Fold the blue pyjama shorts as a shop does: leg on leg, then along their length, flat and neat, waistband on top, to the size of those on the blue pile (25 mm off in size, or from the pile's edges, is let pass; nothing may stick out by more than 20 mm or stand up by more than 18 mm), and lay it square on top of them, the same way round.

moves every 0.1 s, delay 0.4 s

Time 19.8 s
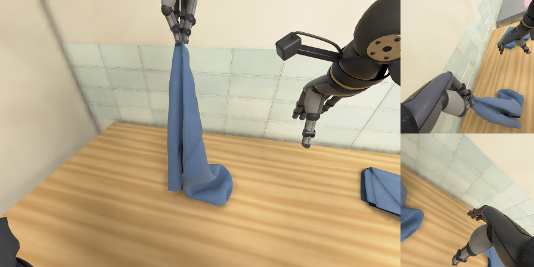C536 R556549322500600500533500594096t515488623i521606624m504606625r487607622l472604602e610541267 L488507351500600500418500443000t517464623i522450625m505454625r488453622l472451609e413496295 E519536

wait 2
R500497500 L500496499
R500492500e500492500 L500491499e500493500
R500487499e500487500 L500486499e499486500
R500483499e501483500 L500483499e499482500
R500479499e500480500 L500479499e501480500
R500475499e499477500 L500474500e503478500
R500475500e499476500 L500474500e503478500
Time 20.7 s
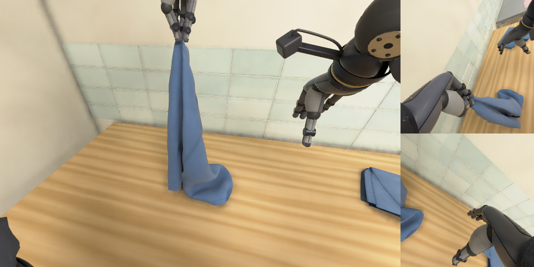C536 R556548322500600500533500594096t515488623i521606624m504606625r487607622l472604602e609540267 L488507351500600500418500443000t517464623i522450625m505454625r488453622l472451609e413495295 E519536

R500478500e500478500 L500477499e501479500
R500478499e500479500 L501478499e501479500
R500478499e500479500 L500478500e501479500
R500480500e500480500 L500480500e500479500
R500480500e500480500 L500479499e500479499
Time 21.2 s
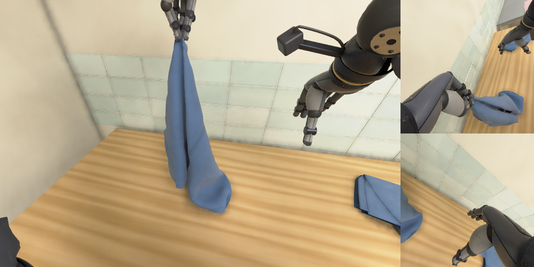C536 R556547322500600500533500594096t515488623i521606624m504606625r487607622l472604602e609540267 L488506351500600500418500443000t517464623i522450625m505454625r488453622l472451609e414496295 E519536

R500479500e500480500 L500478499e501479499
R500480499e500480500 L500479499e500480500
R500480499e500480500 L500479499e500480500
R500481500e500481500 L500480500e500480500
R500480500e500480500 L500480500e500480500
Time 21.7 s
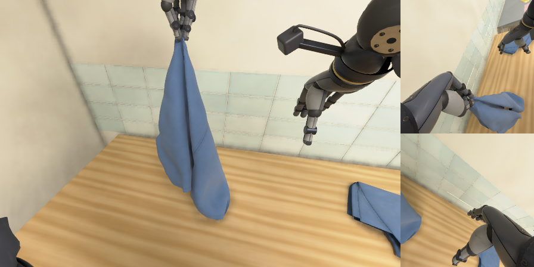C536 R556547322500600500533500594096t515488623i521606624m504606625r487607622l472604602e609540267 L488506351500600500418500443000t517464623i522450625m505454625r488453622l472451609e414496295 E519536

R500480499e500480500 L500479500e500480500
R500480499e500480500 L500479499e500480500
R500480499e500480500 L500479499e500480500
R500479500e500480500 L500479499e500480500
R500480500e500480500 L500479499e500480500
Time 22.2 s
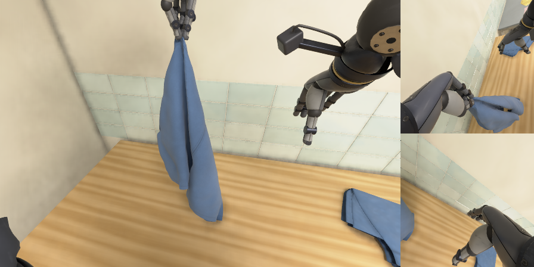C536 R556547322500600500533500594096t515488623i521606624m504606625r487607622l472604602e609540267 L488506351500600500418500443000t517464623i522450625m505454625r488453622l472451609e414496295 E519536

R500480499e500480500 L500479499e500480500
R500480499e500480500 L500480500e500480500
R500481499e501481500 L500481500e500480500
R500484500e501483500 L500483499e498481500
R500489500e501487499 L500487499e497485500
